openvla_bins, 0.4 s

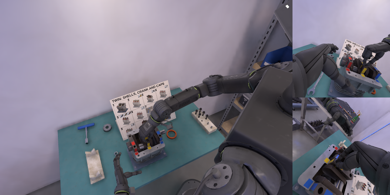R 5 221 830, 4 70 72, -87 37 -31, 3, tips 11 28 105, 14 50 106, 5 38 58, -8 34 52, -18 34 47. L -75 308 751, 52 -33 79, 79 54 -30, 81, tips 12 25 95, 18 -104 95, 3 -104 96, -10 -104 93, -24 -101 75. Base. Camera 976, -4 -70 -72

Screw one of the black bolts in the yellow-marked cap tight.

128 128 128 128 128 128 31 126 115 131 126 140 131 128 128 128 128 128 128 128 128 128 128 128 128 128 128 128 255 128 128 128 128 128 128 128 128 128 128 128 128 128 128 128 128 128 128
